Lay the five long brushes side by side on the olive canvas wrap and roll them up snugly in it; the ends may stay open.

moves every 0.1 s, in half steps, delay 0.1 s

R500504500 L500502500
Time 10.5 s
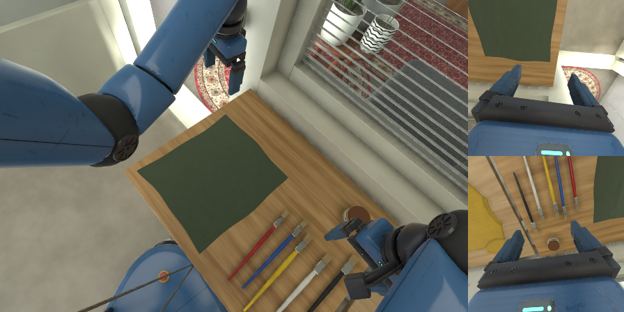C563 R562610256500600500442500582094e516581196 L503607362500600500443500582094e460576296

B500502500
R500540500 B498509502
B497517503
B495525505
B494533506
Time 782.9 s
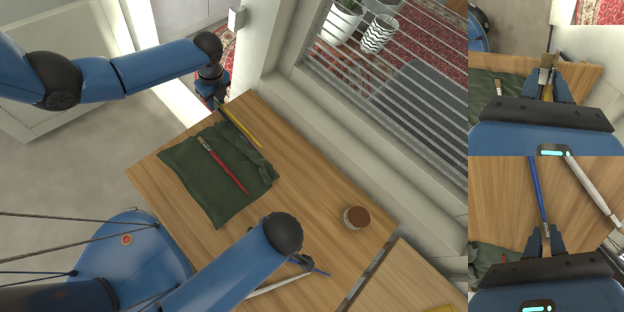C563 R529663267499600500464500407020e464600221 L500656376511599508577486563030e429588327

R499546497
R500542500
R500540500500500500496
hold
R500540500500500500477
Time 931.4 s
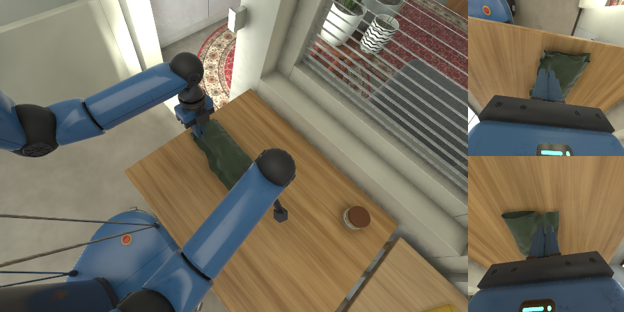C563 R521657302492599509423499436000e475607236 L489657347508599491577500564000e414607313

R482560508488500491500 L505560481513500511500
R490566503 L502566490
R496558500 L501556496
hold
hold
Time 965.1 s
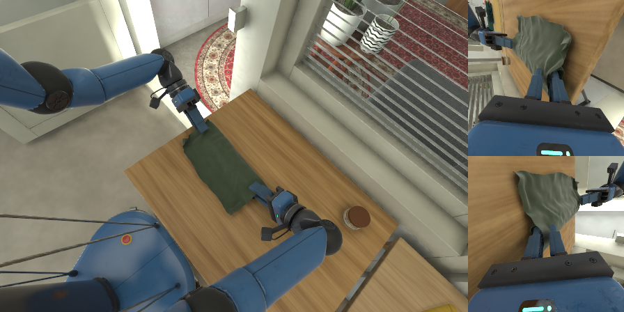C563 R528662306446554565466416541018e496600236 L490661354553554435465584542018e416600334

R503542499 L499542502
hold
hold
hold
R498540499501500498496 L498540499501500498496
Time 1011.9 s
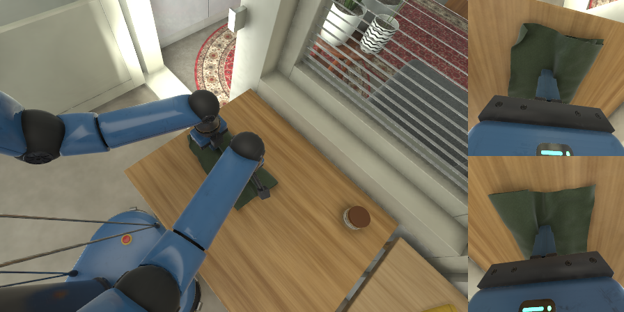C563 R523668316510599509424513437000e475605243 L499667343511599509577486563000e418606310

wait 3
R500540500499500497500 L497538501
L499538504
R502542501 L501540503
R503542503 L503542503
R503542503 L505542504
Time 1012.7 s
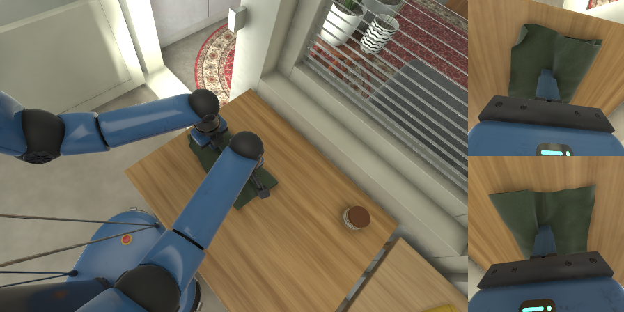C563 R523668316511599509424514437000e475605244 L499667343511599509577486563000e418606310

R505542504 L507542505
R507542505 L507542505
R509540506 L508542507
R509540506 L510542508
R508540507 L510540508
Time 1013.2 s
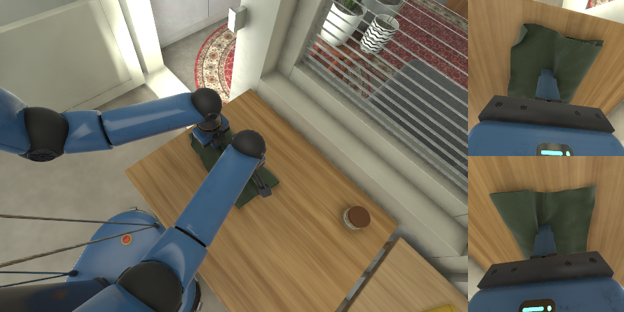C563 R524668317511599508424514437000e476604245 L500667344511599509577486563000e420605311

R508540507 L508540507
R508540507 L508540507
R507540505 L508540507
R505540504 L507540505
R505540504 L505540504
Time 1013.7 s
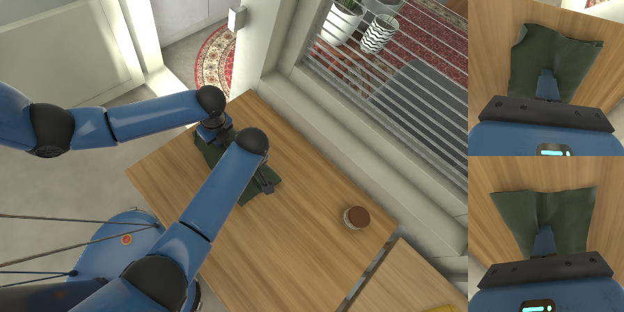C563 R526668319511599508424514437000e478603247 L503667346511599509577486563000e422604312

R505540504 L505540504
L505540504
R504542501
R502542501
hold
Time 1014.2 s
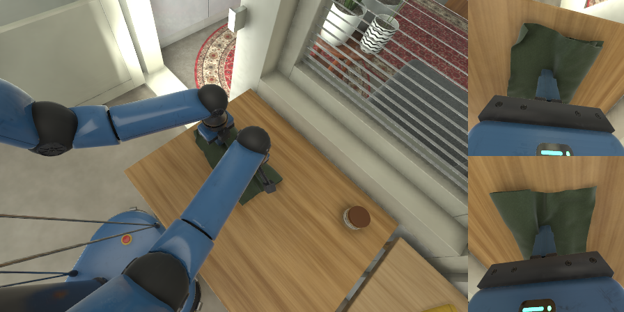C563 R527668319511599509424514437000e478603248 L503667347511599509577486563000e424603313

hold
R501536498 L501536498
R500530496499500502500 L501528498501498498500
R498520495 L497518497
R498510495502500501514 L493510495498500499514
R503506493505498504507 L492508503494502498507
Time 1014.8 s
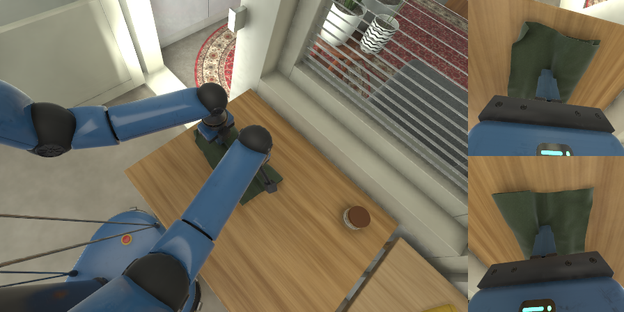C563 R527666319510599508424513437000e478603247 L504665347511599509576485563000e422604313

R510506491507498509509 L494508510489502496509
R512508492508498514500 L495508513486502497500
R514510492508498514505 L496508516487502495509
R520514488511498515500 L493512523482502491500
R526520482516498519515 L486520529477502489525
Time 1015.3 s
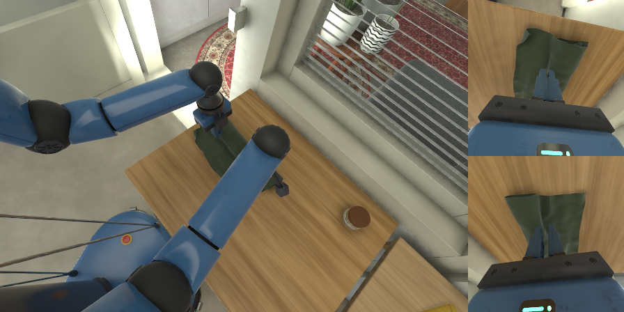C563 R529657316501599515424510436014e480604244 L502656349515599500577488563004e421604315

R530524479517498522500 L488522532475502486500
R531524480518498520525 L488524532475502486510
R531524480518498520500 L488524532477502487500
R531524480517498522511 L488524532477502487511
R529524481517498522500 L487524534475502486500
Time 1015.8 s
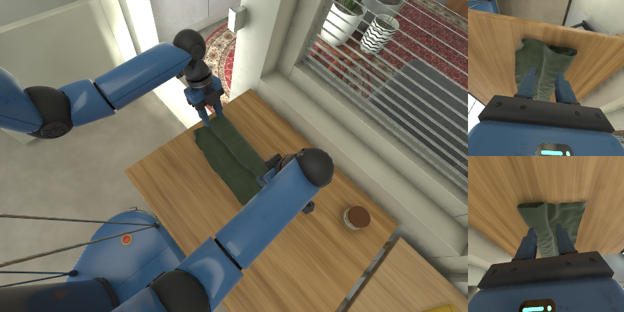C563 R537652311483594530423506436039e487603241 L498651358527594478577493564039e419603322

R529526481518500520512 L485526533475500486512
R526532482518500520500 L486530529477500487500
R524536484520500521512 L487536527478500485512
R522540483520500521500 L489538528478500485500
R524540484518498520512 L490538526477502487512
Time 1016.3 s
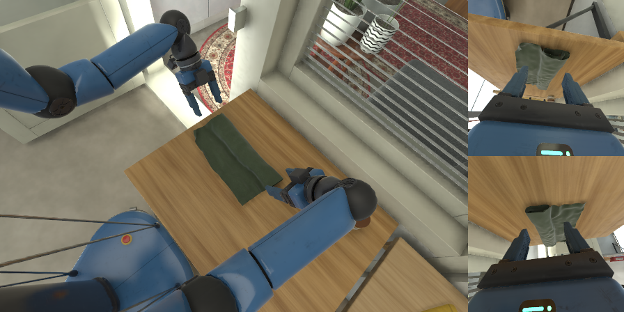C563 R545650306465582546423502436074e497599239 L495648367539582458577497564074e419600332

R523540485519498518500 L492538527478502485500
R520538487517500517500 L492538527478500485500
R510538491511502511500 L493538517486500492500
R503538497
R499540497500500500500
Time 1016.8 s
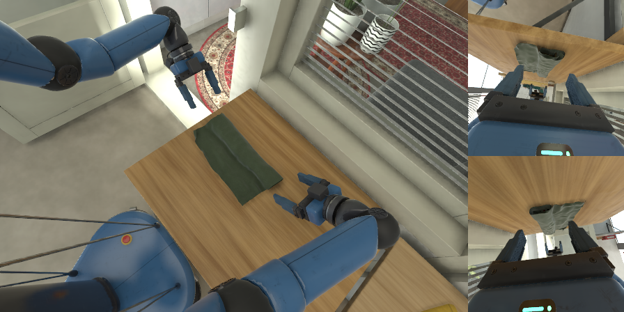C563 R550650303452567557423500436086e507594238 L492647374547567443577500564086e421594343

hold
R500540500
R500550500e502510501 L500550500e497514497
R500566500e500526500 L500566500e497530497
R500580500e500538500 L500580500e498540499
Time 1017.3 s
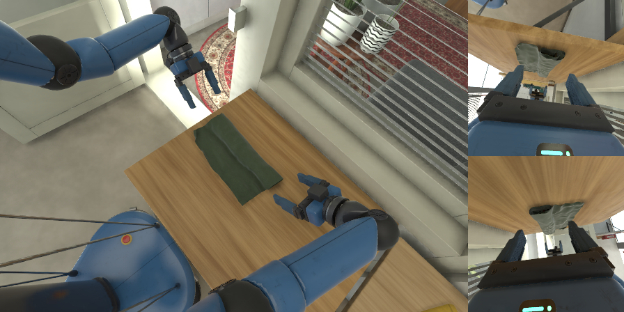C563 R550651303452567557423500436086e507595238 L492648373547567443577500564086e421595343

R500584500e502540501 L500584500e500542500
R500578500e500540500 L500578500e498542499
R500566500e500532500 L500566500e499534497
hold
hold
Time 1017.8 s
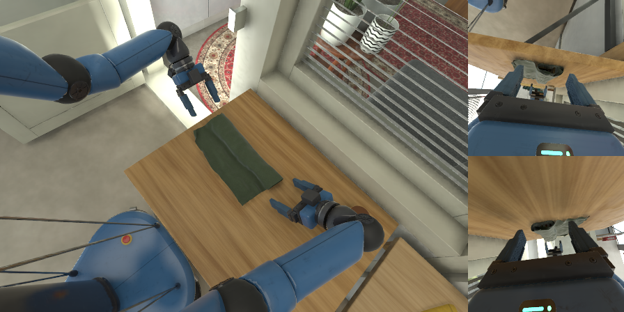C563 R550661303452567557423500436086e507605238 L492659373547567443577501564086e421605343

hold
hold
hold
R499538502494510509495 L500538500493490508494
R497536501488520519489 L501536498483480515489
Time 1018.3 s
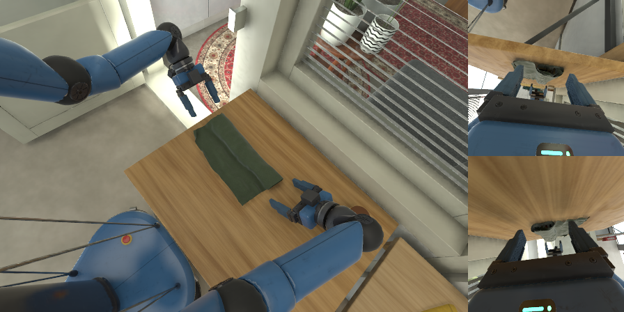C563 R550661303452567557423500436086e507605238 L492659373547567443577500564086e421605343

R497536501487522523500 L501536498481478516500
R497536501487522523490 L503536499483478517484
R499536502486522520500 L503536499482478519500
R499536502485522522495 L501538496480478518494
R497536501485522522500 L501536496480478518500
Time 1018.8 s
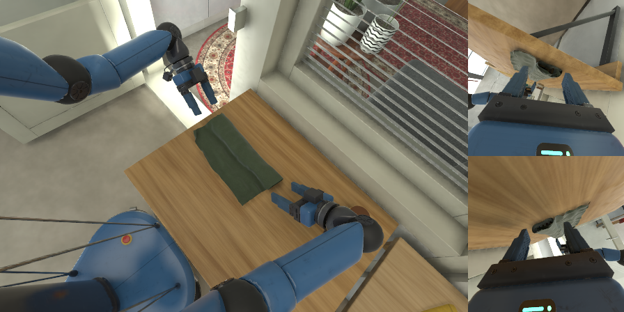C563 R549660303451564559414477454069e507605238 L493658373548565441561523576069e421605344

R497536501485522522494 L501536498482478519495
R497536501487522523500 L503536499482478519500
R499536502487520523494 L501538498480478518494
R499536502485520522500 L501536498480478518500
R499536502485520522497 L501536496482480519497
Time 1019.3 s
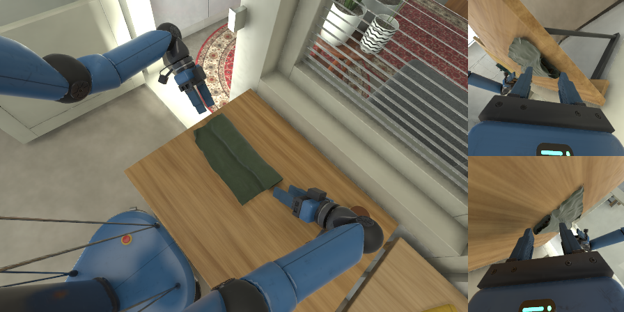C563 R549659304450562560415453477052e508605238 L493657373550563440538547580052e421605344

R495540502487520523500 L504538495482480519500
R494542504487522523497 L504540495480480518497
R494544504485522522500 L504542495480480518500
R496542505485520522497 L504542495480480518497
R498542506487520523500 L504542495480480518500
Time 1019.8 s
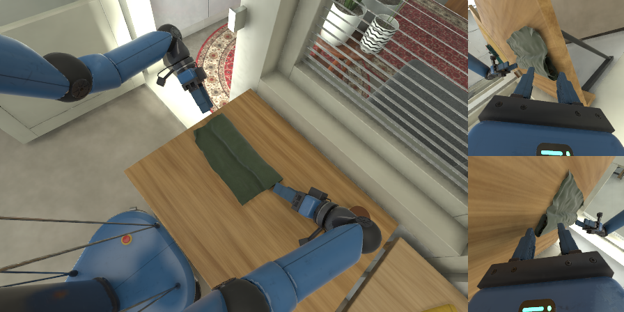C563 R548659305449560562425434501046e508605238 L494657372550561438512565575046e421604344

R498542506487520523497 L504540495480480518497
R496542505486520525500 L503540493479480520500
R494540504486518525497 L503542493479480520497
R494542504484518524500 L504542495480480518500
R496542505484520524497 L506540496480480518497
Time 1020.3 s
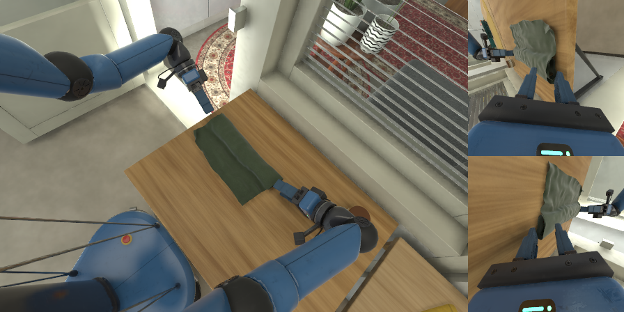C563 R547659306448556564444421524037e509604239 L495658370552558437486579560037e422604345

R496542505486520525500 L504542495479482520500
R496542505487518523500 L505542493480484518500
R494544509490510513500 L506542491487490510500
R491546512 L508544490497496503500
R489546511 L509546488
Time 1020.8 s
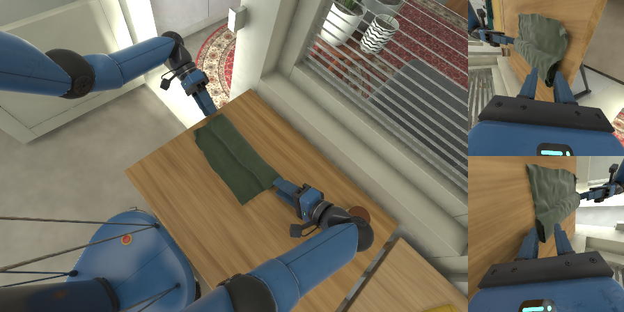C563 R545660308447554565466416542034e510603240 L497659369553555435465584542034e423603345

R490546509 L509546488
R493544506
L501540498
hold
hold
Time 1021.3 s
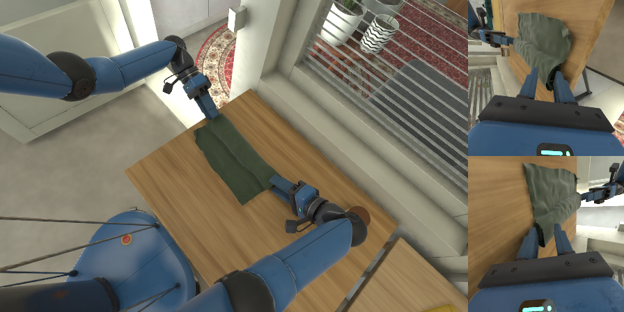C563 R543662310447554565466416542034e509603241 L498660367553555435465584542034e423604344

R497540501 L503542497
R495542502 L505544493
R494542504 L505542493
R494542504 L504542495
L503540497
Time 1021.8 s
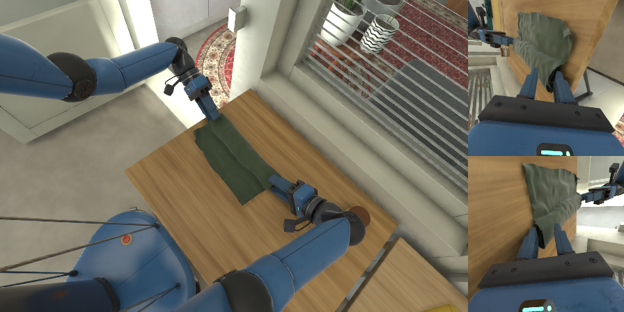C563 R542662311447554565465416542034e508603241 L499661366553555435465584542034e424604344

hold
hold
hold
R497538503 L501540498
R494538504 L501542496500500500503
R493538506 L502542494
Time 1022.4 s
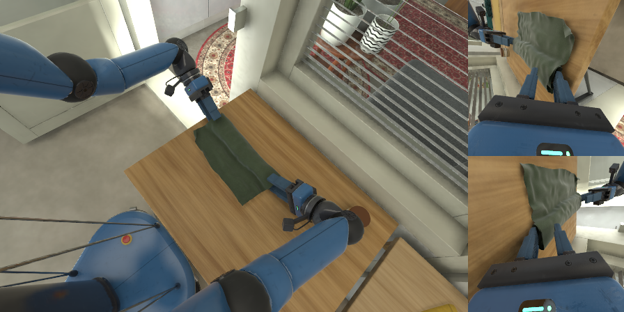C563 R542662311447554565465416542034e508604241 L500661365553555435465584542034e424604344

R493540508500500500503 L502540494
R493540506 L504540495
R494538504 L504540495500500500495
R495538507 L503540497
R495540507500500500495 L501540496
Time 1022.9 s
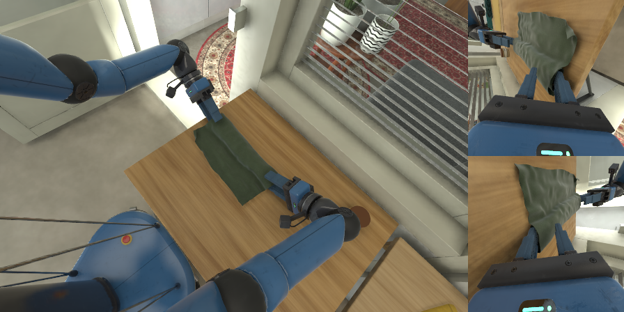C563 R540662313447554565465416542037e506605241 L501661364553555435465584542037e424604343

R496540505
hold
L500538500
hold
hold
L500540500
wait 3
R501538498
R501536496
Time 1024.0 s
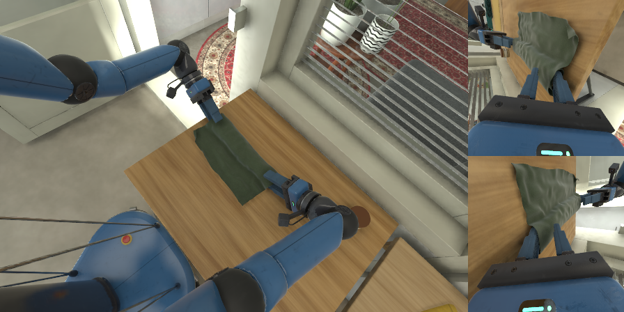C563 R539662314447554565465416542032e506605242 L501661364553555435465584542032e424604343

R501536496
R501536496
R501536496
R501536498
hold
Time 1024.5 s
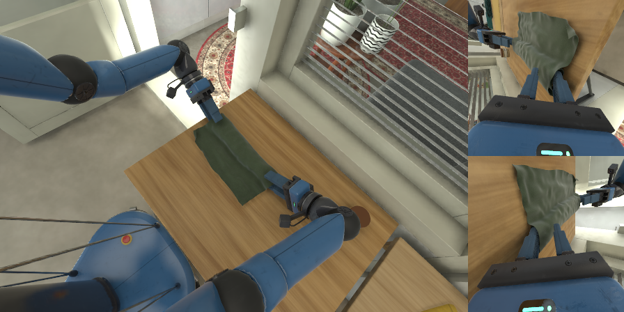C563 R540661313447554565465416542032e506605241 L501661364553555435465584542032e424604343

hold
hold
R500540500500500500503 L501538498500500500503
R499542502500500500496 L501538498500500500496
R497542503
R497540503500500500494 L500540500500500500494
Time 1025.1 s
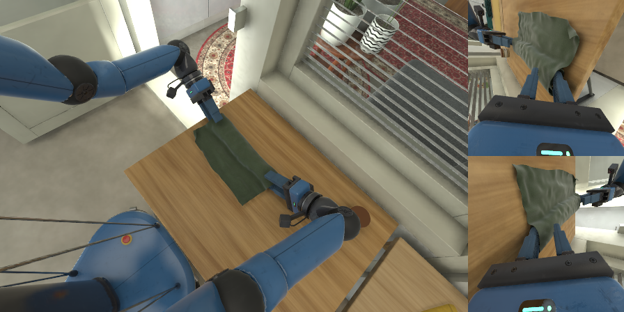C563 R540661313447554565465416542032e506605241 L501661364553555435465584542032e424604342

R497540503500500500504 L500540500500500500504
R496542505
L499538497
hold
hold
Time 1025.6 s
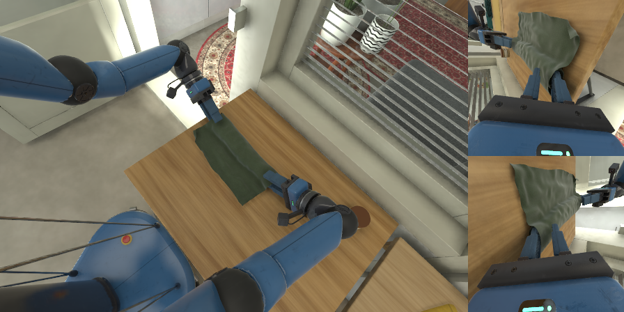C563 R539662314447554565465416542026e506605242 L501661363553555435465584542026e424604342

R500538500500500500497 L500540500500500500497
L500540500500500500507
R500538500500500500507
R500538500502500501504 L500538500500500500490
R499540497
L500540500500500500496
R500540500
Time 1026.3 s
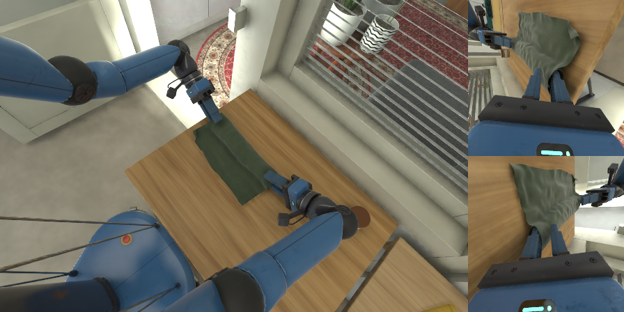C563 R539662314447554565466416541020e506605242 L501661363553555435465584542018e424604342

hold
hold
R498540499500500500496 L500538500500500500497
hold
R500538500
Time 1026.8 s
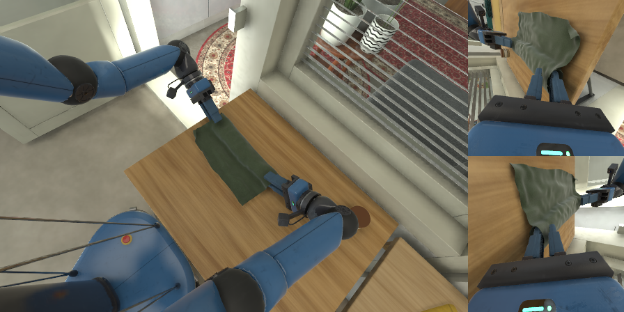C563 R539662314447554565466416541016e506605242 L501661363553555435465584542019e424604342

L498540499
hold
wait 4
R501540498500500500496 L500540500500500500496
R501540498500500500493 L497540501500500500493
L497542503
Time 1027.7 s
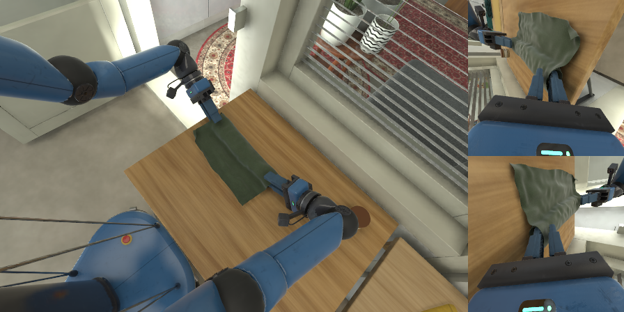C563 R539662314447554565466416541016e506605242 L501661363553555435465584542016e424604342

R501538498500500500491
R503538499 L499542502
R503540499 L499540502500500500495
R501540498 L499540502
R500540496 L499540502
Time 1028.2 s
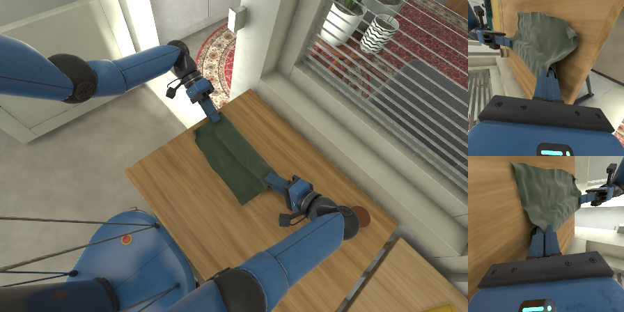C563 R540662314447554565466416541007e506604242 L501661364553555435465584542002e424604343

L497540501
hold
L500540500
hold
R500536500 L500536500
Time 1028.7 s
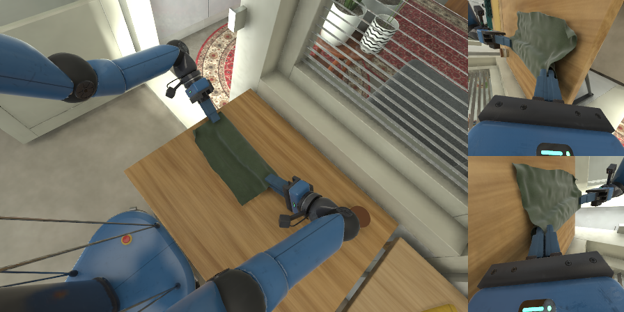C563 R540662313447554565466416541007e506605241 L501662364553555435465584542002e424603343

R500534500 L500532500
R500532500 L498530499
R500528500 L499528497
R498528499 L501526498
R498528499 L501528498
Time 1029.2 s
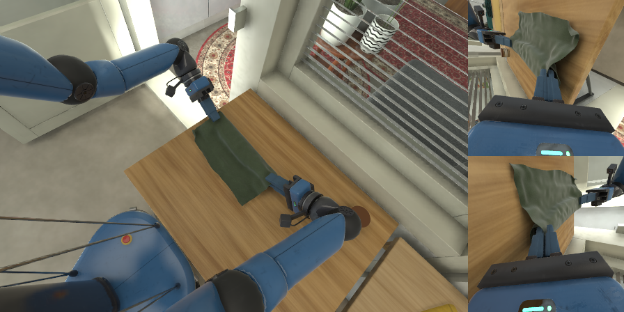C563 R540660313447554565466416541007e506605241 L501660364553555435465583542002e424604342

R500528500 L500530500
R500530500 L499530502
hold
R498538499 L498538499
hold
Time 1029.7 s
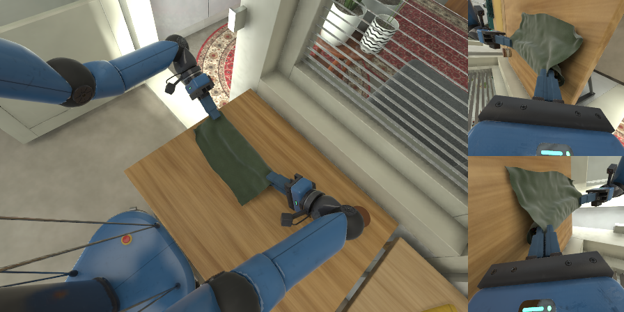C563 R540658313447554565466416541007e504606240 L501657364553555435465584542002e423605342

hold
L500538500
hold
hold
hold
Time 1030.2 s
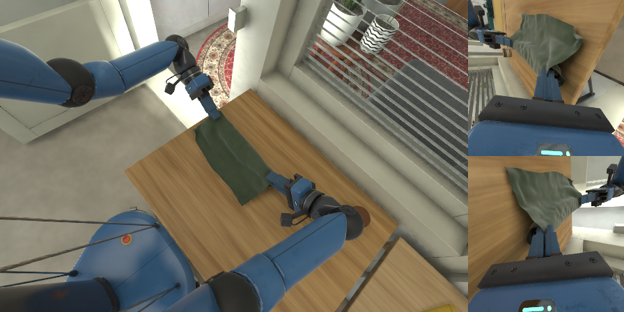C563 R540658313447554565466416541007e504606240 L501657364553555435465584542002e423605342

hold
R500544500 L500544500
R500550500 L500548500
R501552498 L498552499
R501552498 L498552499
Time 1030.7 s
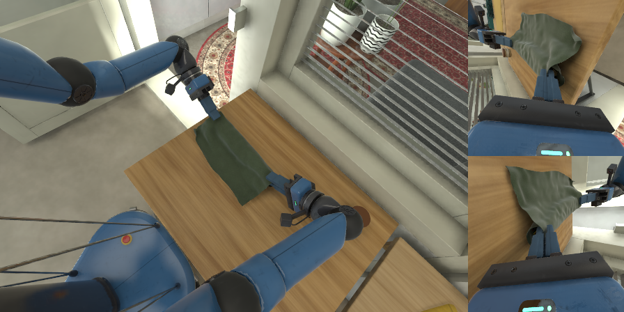C563 R540659313447554565466416541007e505606241 L501658364553555435465584542002e423605342

R500552500 L500550500
R500550500499500497507 L500546500
R499542504 L500544500
R496538505500500500500
hold
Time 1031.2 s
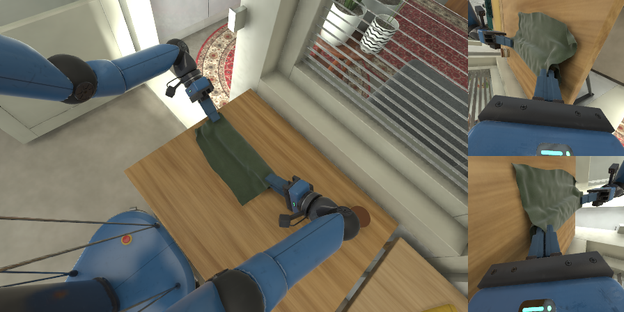C563 R540661314447554565465416542007e506605241 L501661364553555435465584542002e424604343

R500538500
R501538496
R502538494
R505540493
R505540493
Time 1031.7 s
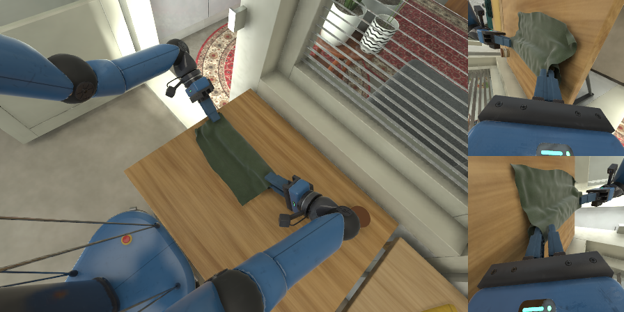C563 R540661313447554565465416541014e506605241 L501661364553555435465584542002e424604343

hold
hold
hold
R500540500500500500495
R502542501500500500493
R503542499
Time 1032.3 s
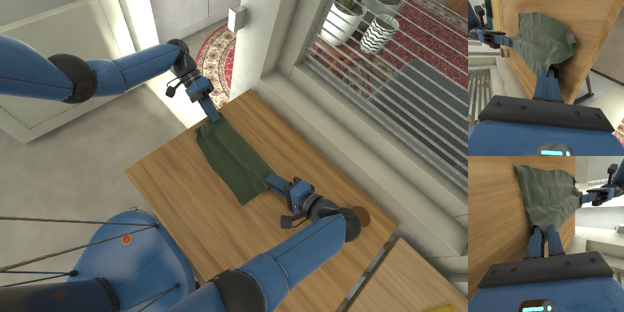C563 R540661313447554565465416541014e506605241 L501661364553555435465584542002e424604343

R501540498500500500486
R501540498
R501542498
hold
hold
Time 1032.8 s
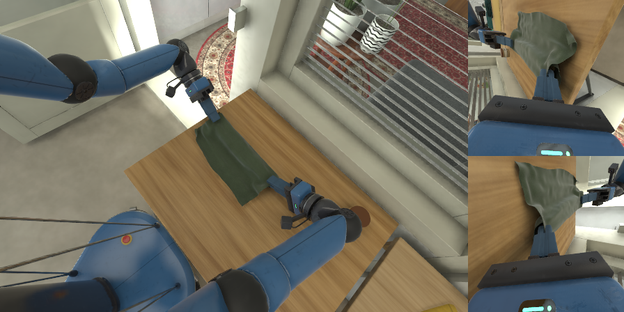C563 R541662312447554565465416541002e507604241 L501661364553555435465584542002e424604343

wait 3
R499536497 L501536498
R499532497 L501534498
R500530500 L499532497
R500528500 L498530499
R500528500 L499528502
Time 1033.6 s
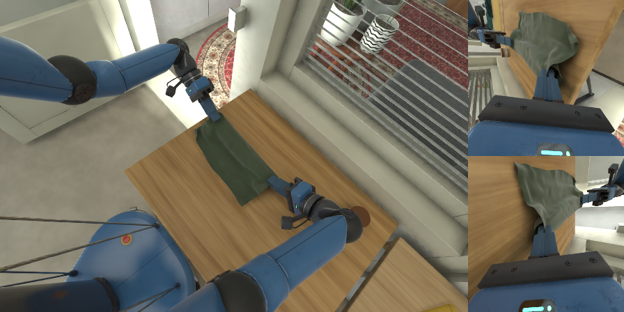C563 R541661312447554565465416542002e506605241 L501660364553555435465584542002e424604342

R500528500 L499526502
R500528500 L500528500
R499530497 L500530500
R499532497
hold
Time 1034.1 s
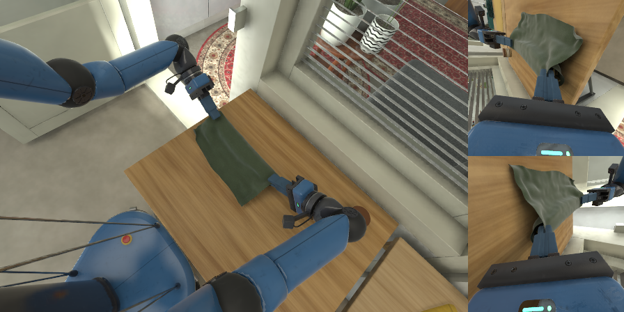C563 R541658312447554565465416542002e505606240 L501657364553555435465584542002e423605341

hold
L500538500
hold
hold
hold
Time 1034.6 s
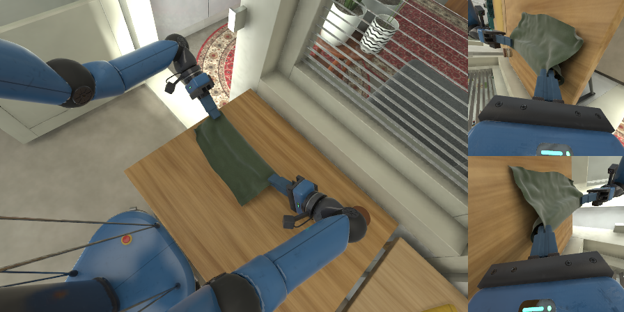C563 R541657312447554565465416542002e505606240 L501657364553555435465584542002e423605341

R500536500 L498536499
R502534501 L498532499
R500530500 L500530500
R500528500 L500530500
R498528499 L500528500
